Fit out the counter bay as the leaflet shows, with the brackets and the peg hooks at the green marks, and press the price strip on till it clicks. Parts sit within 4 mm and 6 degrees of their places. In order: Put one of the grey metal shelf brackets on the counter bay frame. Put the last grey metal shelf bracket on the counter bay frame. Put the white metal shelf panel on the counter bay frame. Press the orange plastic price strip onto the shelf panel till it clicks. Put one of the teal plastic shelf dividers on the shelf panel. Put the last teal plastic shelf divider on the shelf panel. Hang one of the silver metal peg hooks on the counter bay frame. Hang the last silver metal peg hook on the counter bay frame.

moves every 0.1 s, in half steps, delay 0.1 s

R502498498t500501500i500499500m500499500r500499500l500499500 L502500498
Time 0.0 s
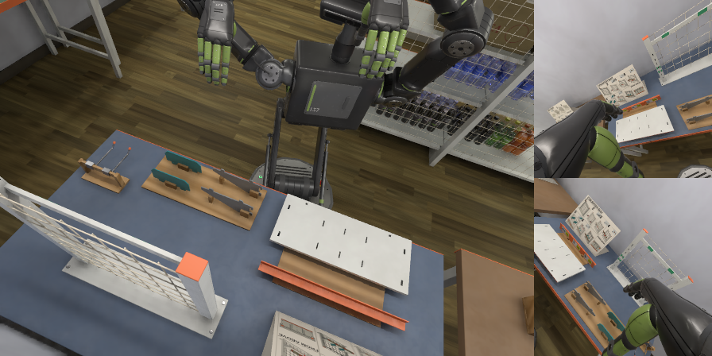C556 R487608402500600500494500400096t515488623i521606624m504606625r487607622l472604602e459604479 L562583388500600500505500600096t515512623i521394624m504394625r487393622l472396602e629576411

R502508492500502498500t500512501i500488501m500488500r500488500l500491505
R504520484500502496500t500511501i500486501l500492504
R504536474498504494500t500514501i500487501m500488500r500489500
R503550464498506490500t500513500i500488500m500488500r500488500l501489503
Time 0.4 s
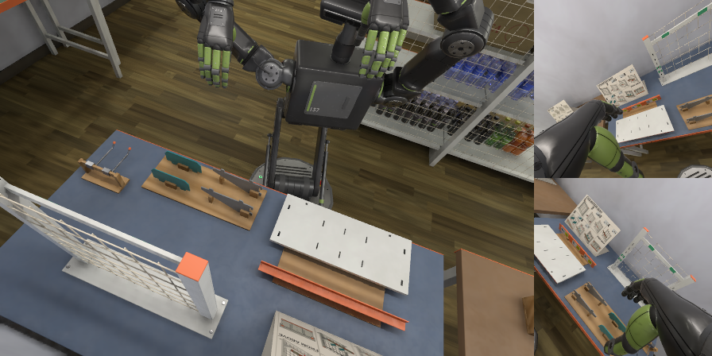C556 R487611400502600500493500400081t515499624i521593625m504595625r487596622l472596607e458605478 L562583388500600500505500600096t515512623i521394624m504394625r487393622l472396602e629576411

R503562456496508486500t500512500i500489500m500488500r500488500l500487502
R503572450496508484500t500511500i500490500m500488500r500488500l500489501
R503576448496510484500t500505500i500499500m500499500r500494500l500496499
R501578448496510484500t501517498i500493499m500497499r500495500l500499499
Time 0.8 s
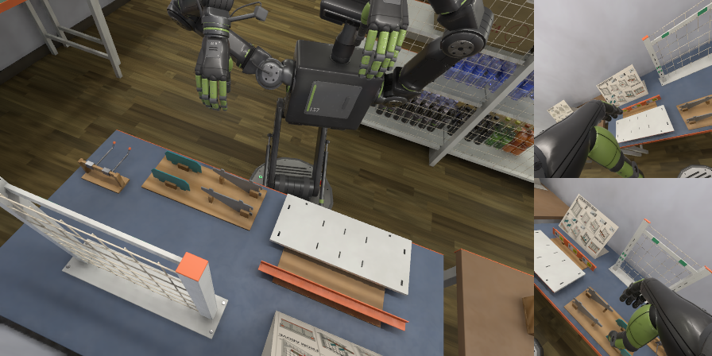C556 R488628389514599497486499401052t515514625i521580626m504581625r488581622l473581610e450616473 L562584388500600500505500600096t515512623i521394624m504394625r487393622l472396602e629576411

R503578448496510484500t500500499i500498500m500499500
R505576448496508486500t501512498i500490499m500493499
R505576448496510486500t499494501i500501500m500497500
R505576446496510484500e484542478
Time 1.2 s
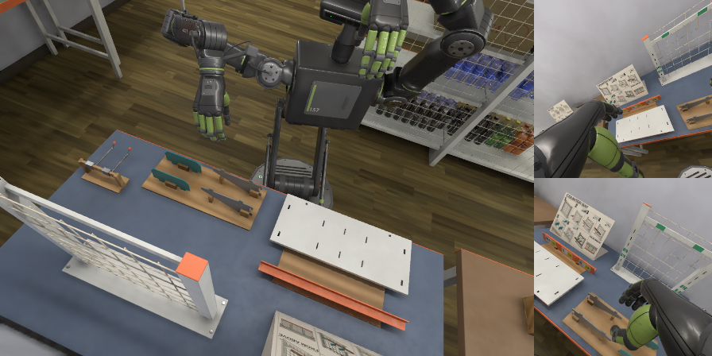C556 R488645378526596493479498402038t516523623i521573625m504577625r488578622l473580609e445627466 L562584388500600500505500600096t515512623i521394624m504394625r487393622l472396602e629576411

R507576448496510484500e490528484
R507576454496510486500e494520488
R505576454496510486500
R503574452496510484500
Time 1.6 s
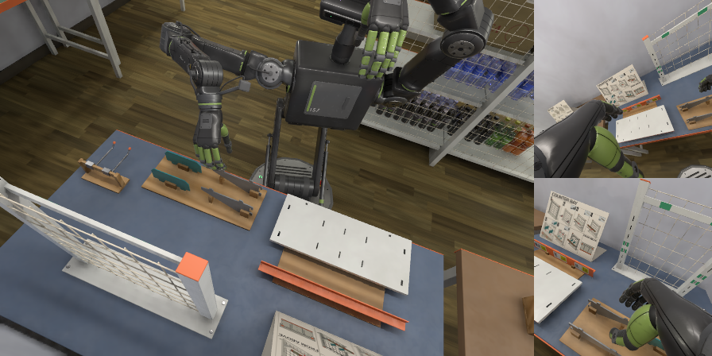C556 R489660368535593489473499404047t515516624i521577625m504578625r488578622l473580609e443631463 L562584388500600500505500600096t515512623i521394624m504394625r487393622l472396602e629576411

R501570450496510486500
R501566452496508488500
R501552462496506490500
R502538474498506492500
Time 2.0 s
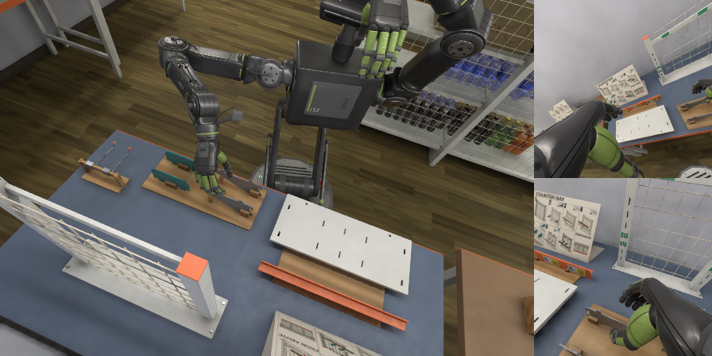C556 R490675358545588485467500406047t515516625i521577625m504578625r488578622l473580609e442640457 L562584388500600500505500600096t515512623i521394624m504394625r487393622l472396602e629576411

R502522486
R502506494498502498500
hold
hold
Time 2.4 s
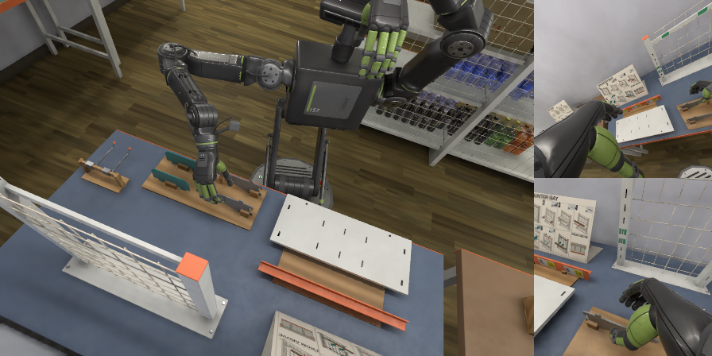C556 R490679355547586482465500406047t515516625i521577625m504578625r488578622l473580609e441643455 L562584388500600500505500600096t515512623i521394624m504394625r487393622l472396602e629576411

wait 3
R504496500
hold
hold
R502500500t500502500i500499500r500499500l500498500
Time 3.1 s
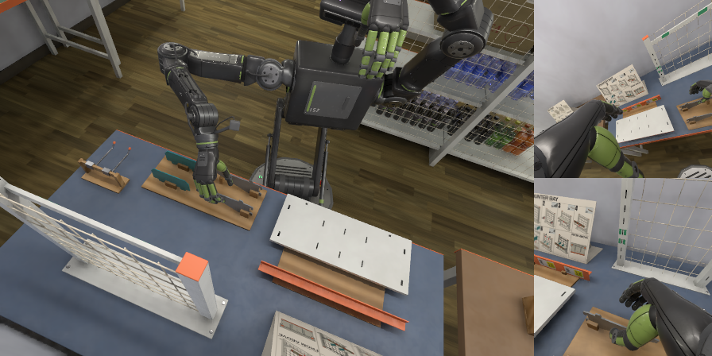C556 R490679355547586482465500406047t515516624i521577625m504578625r488578622l473580609e441643455 L562584388500600500505500600096t515512623i521394624m504394625r487393622l472396602e629576411

R504510500t500511500i500490500m500490500r500495500l500490500
R508520500t501509499i500496500m500498500r500495500l500495500
R510530502t500504500i500497500m500497500r500496500l500496500
R512536502t500501500i500498500m500498500r500494500l500497500
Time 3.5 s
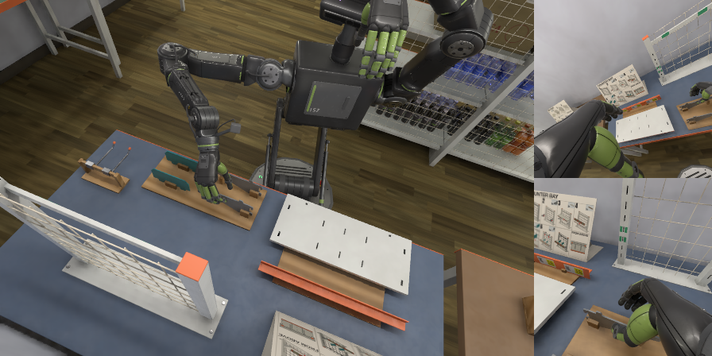C556 R491683355547586482465500406034t515524624i521572625m504574625r488573622l473574609e441644454 L562584388500600500505500600096t515512623i521394624m504394625r487393622l472396602e629576411

R512540500t501513497i500492498m500495499l500496500
R512540500t500503500i500496500m500496500
R512532500t501506499i500497500m500499500
R510524500500500502500t501514496i500493499m500496499
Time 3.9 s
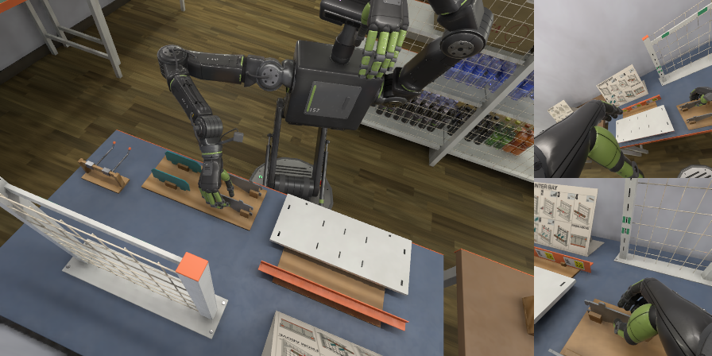C556 R493692355547586482465500406023t515530624i521567625m504569625r488568622l473570609e441646453 L562584388500600500505500600096t515512623i521394624m504394625r487393622l472396602e629576411

R506512498t500501500i500499500m500499500
Rt499492502i500503501m500499501
R502498500t499488503
hold
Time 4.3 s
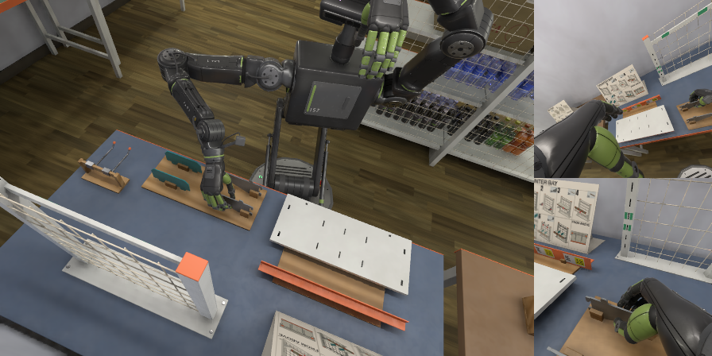C556 R494694355546587482465500406022t515530624i521566625m504568625r488568622l473570609e441648453 L562584388500600500505500600096t515512623i521394624m504394625r487393622l472396602e629576411

Rt500504500i500495500m500495500r500495500l500495500
R502498498
R500496498t500505500i500494500m500494500r500494500l500495500
R500496498t500504500i500494500m500495500r500494500l500495500
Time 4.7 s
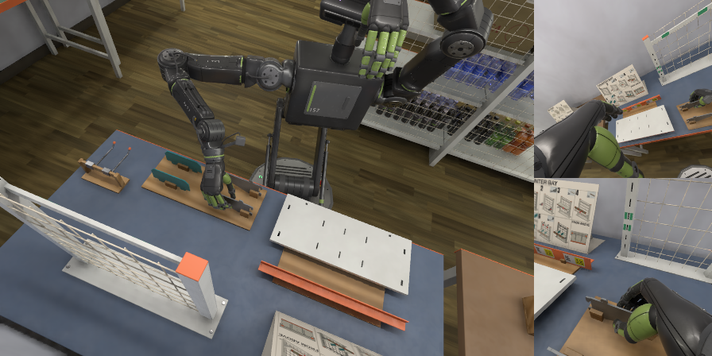C556 R494694355547587482465500406016t515532624i521562626m504563625r488563622l472565609e441648453 L562584388500600500505500600096t515512623i521394624m504394625r487393622l472396602e629576411

Rt500503500i500495500m500495500r500494500l500495500
Rt500504500i500494500m500494500r500494500l500495500
Rt500504500i500494500m500494500r500494500l500495500
Rt500504500i500494500m500494500r500494500l500495500
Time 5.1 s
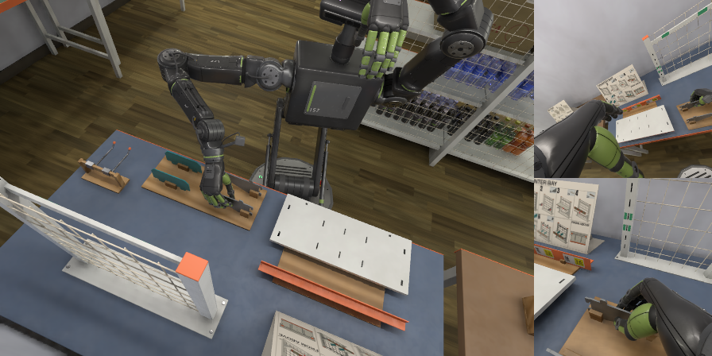C556 R494693355546587482465500406006t515535624i521556626m504557626r488557622l472559609e441648453 L562584388500600500505500600096t515512623i521394624m504394625r487393622l472396602e629576411

Rt500504500i500495499m500495499r500495500l500495500
Rt500501500i500498499m500499499r500496499l500495500
Rt501513495i499492497m500497498r500495499l500493500
Rt503526488i499486494m500494497r501496498
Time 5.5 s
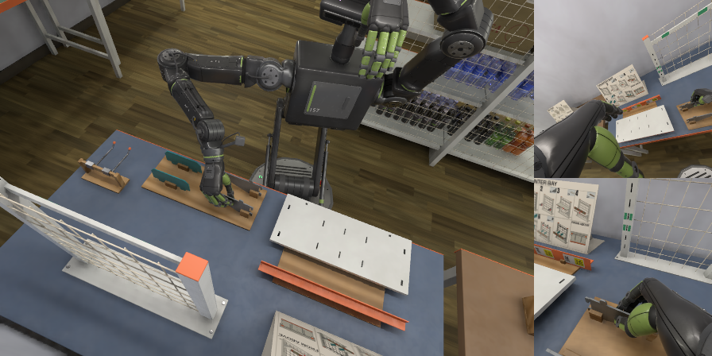C556 R494693355546587482465500406001t515537625i521553626m504553625r487551622l472553609e441648452 L562584388500600500505500600096t515512623i521394624m504394625r487393622l472396602e629576411

Rt505535481i498480490m501491495r501495498
Ri498481491r501494497l502498499
Rt504534482i497481491r501495498
Rm500492496l501498499 L504498500
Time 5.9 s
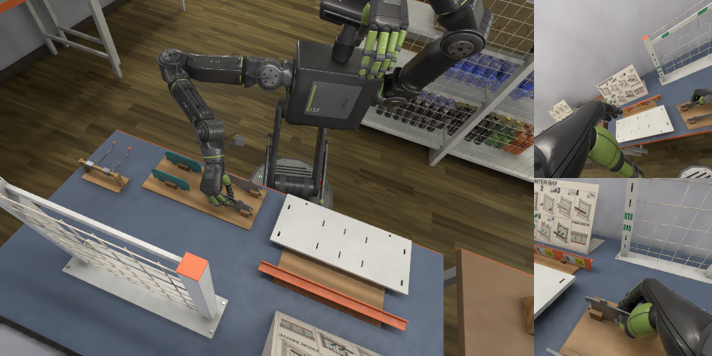C556 R494693355546587482465500406000t515539624i521551625m505551624r487551622l472550609e441648452 L562584388500600500505500600096t515512623i521394624m504394625r487393622l472396602e629576411

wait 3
R502494500
R502488502
R502480502
R500474502
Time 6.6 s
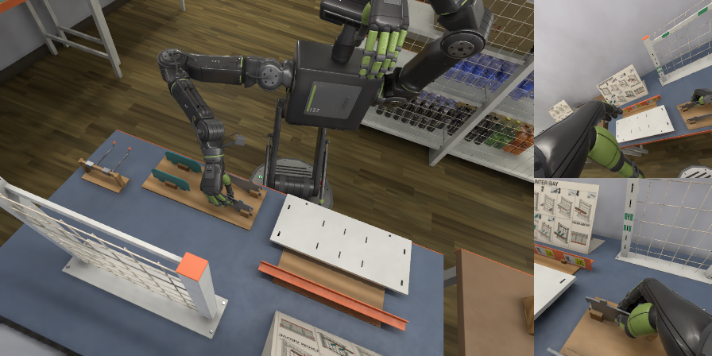C556 R494693355547587482465500406000t515539624i521552626m504552625r488551622l472549609e441648453 L562584388500600500505500600096t515512623i521394624m504394625r487393622l472396602e629576411

R500466500
R500462500500502498500
R500466500
R500468500
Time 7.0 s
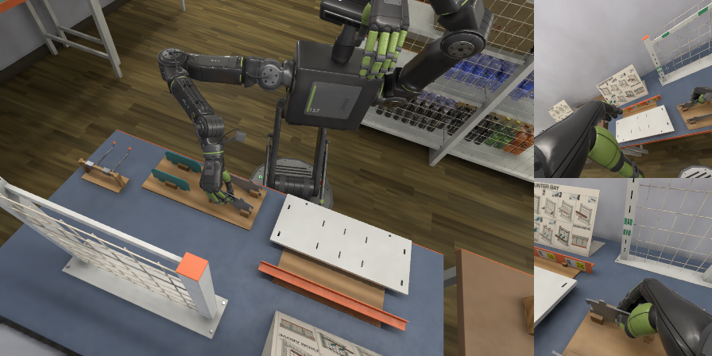C556 R494688355546587483465500406000t515539624i521551626m504551625r488551622l472549609e441647453 L562583388500600500505500600096t515512623i521394624m504394625r487393622l472396602e629576411

R500472500
R500480502
R502488502
Rm501493497l499499500
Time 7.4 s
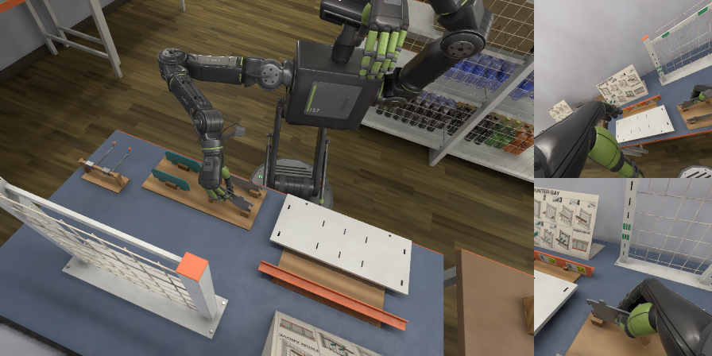C556 R493684355547587483465500406000t515539624i521552626m504551624r488550622l472549609e441647453 L562584388500600500505500600096t515512623i521394624m504394625r487393622l472396602e629576411

Ri498480490l500499500
R502498500
R502496500
R502482500
